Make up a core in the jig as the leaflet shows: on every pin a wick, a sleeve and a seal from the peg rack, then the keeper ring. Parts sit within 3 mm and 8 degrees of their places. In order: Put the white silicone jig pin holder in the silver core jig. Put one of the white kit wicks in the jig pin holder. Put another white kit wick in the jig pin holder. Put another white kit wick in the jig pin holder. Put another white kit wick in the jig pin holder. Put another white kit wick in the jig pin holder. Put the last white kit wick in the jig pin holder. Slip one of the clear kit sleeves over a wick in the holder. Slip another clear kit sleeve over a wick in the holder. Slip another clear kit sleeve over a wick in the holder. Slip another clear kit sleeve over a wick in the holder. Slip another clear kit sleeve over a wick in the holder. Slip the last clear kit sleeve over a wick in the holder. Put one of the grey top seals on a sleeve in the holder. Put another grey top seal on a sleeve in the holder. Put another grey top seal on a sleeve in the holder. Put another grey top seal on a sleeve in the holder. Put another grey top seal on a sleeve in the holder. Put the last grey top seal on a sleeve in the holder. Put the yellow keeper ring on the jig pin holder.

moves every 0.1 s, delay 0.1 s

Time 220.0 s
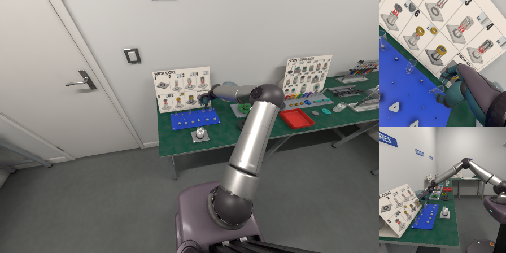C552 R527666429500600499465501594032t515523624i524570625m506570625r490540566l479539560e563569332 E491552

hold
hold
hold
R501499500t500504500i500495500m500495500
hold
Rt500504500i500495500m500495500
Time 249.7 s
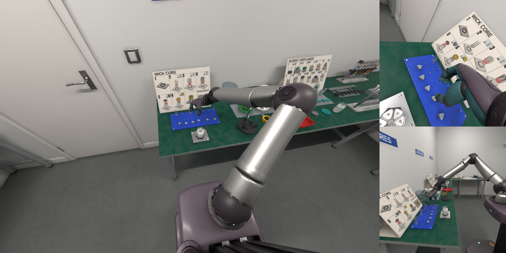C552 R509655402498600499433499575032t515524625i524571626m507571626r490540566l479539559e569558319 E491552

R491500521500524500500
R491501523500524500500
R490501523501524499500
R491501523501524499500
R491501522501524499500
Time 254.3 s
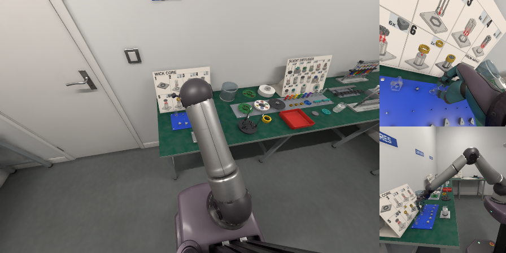C552 R501667424500600499520501598009t514534625i524556626m507560626r490540566l479539559e505561327 E491552

Rl500500497
R501499500m500496499r500500497
R501497500
R501494500i499496498r499501498l500501499
R501490499
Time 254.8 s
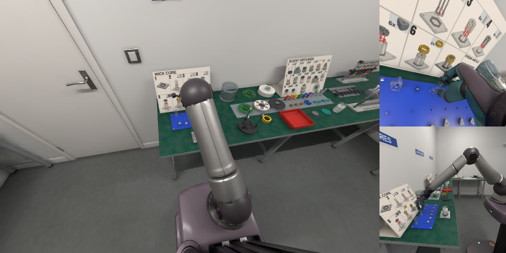C552 R501666425500600499520501598009t515535625i524557626m506560626r490540562l479539556e505561327 E491552

R501487498
R501486498501495500500
R501486497500490500500
R503485495500483500500
R505484491500479500500
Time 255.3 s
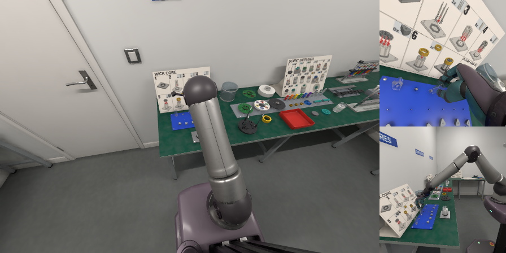C552 R501661424500600499512501599008t515535625i524557626m506560626r490541561l478540555e510557325 E491552

R507481486500476500500
R507479481500475500500
R508478476500474500500
R508478472500474500500
R508477469500474500500
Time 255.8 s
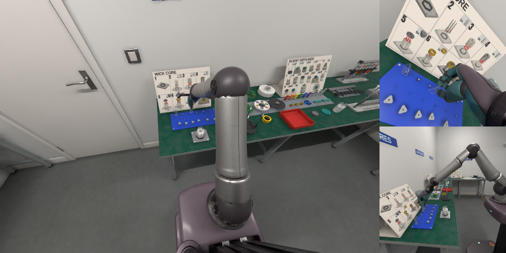C552 R503654417501600499478501598008t515535625i524557626m506560626r490541561l478540555e532549322 E491552

R508478467500474500500
R510479466500474500500
R511481465500474501500e563501482
R510483465499474501500e561505482
R509485465499474501500
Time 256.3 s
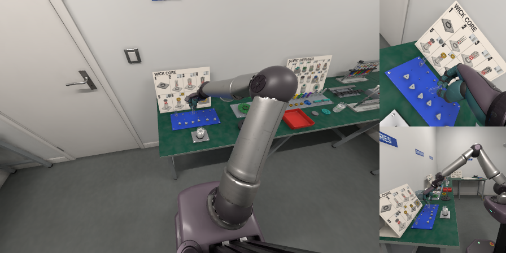C552 R507646404502600500446501584008t515535625i524557626m506560626r490541561l478540555e555547314 E491552

R508488466499474500500t500507498m500496498l501500499
R508492468499474500500
R508495469499474500500
R509497470499474501500
R509498470499474501500
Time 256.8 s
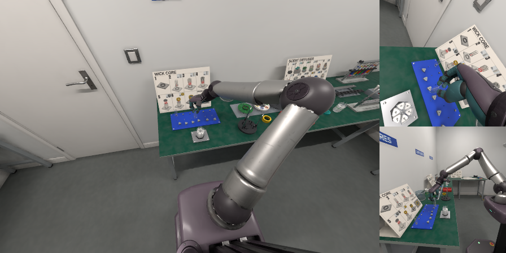C552 R510643391503600500420502560008t514535625i524557626m506560626r490541561l479540555e572551309 E491552

R510499470500474500500
R509499469500474500500
R508499469500474500500
R507500470499474500500
R506501471499474500500
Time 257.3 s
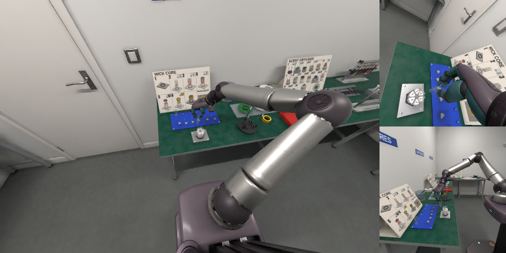C552 R513643379502600501404502528008t514535625i524557626m506560626r490541561l479540555e584558306 E491552

R506501473499474500500
R505501475499474500500
R505501478499474499500
R504502482500476499500
R504503486500481500500
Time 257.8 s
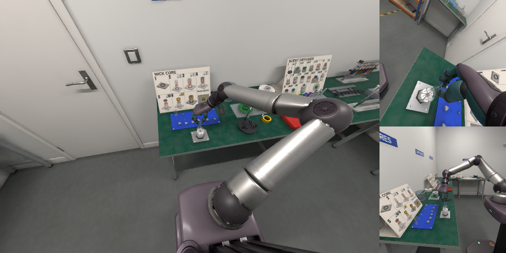C552 R515644370503600501400503492008t514535625i524557626m506560626r490541561l479540555e589564307 E491552

R503503490500488500500
R502502493
R501501495499497500500
R500500496
hold
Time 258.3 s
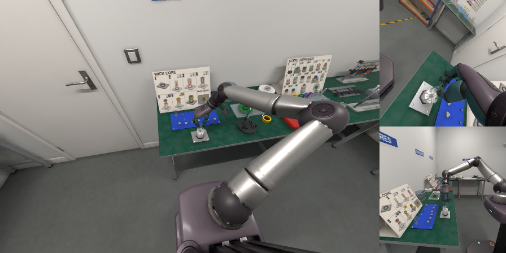C552 R516645368502600501402502481008t514535625i524557626m506560626r490541561l479540555e590566308 E491552

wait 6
R499500499
hold
hold
R499500499501501500500
R500501498503501501500
R501502498504502502500
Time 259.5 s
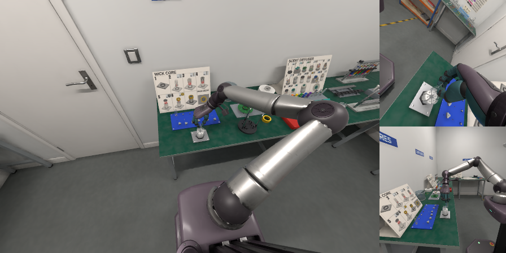C552 R515645367502600502402502482008t514535625i524557626m506560626r490541561l479540555e590566307 E491552

R502503497505502503500
R502505498
R501506498503501502500
R501507499
R500508499
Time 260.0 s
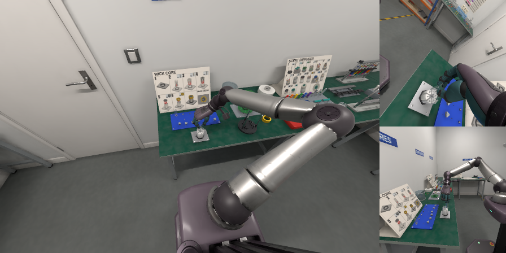C552 R516647367499600507401500484008t514535625i524557626m506560626r490541561l479540555e593567305 E491552

R500508499
R500507499
R500507500
R500506500
R500506500
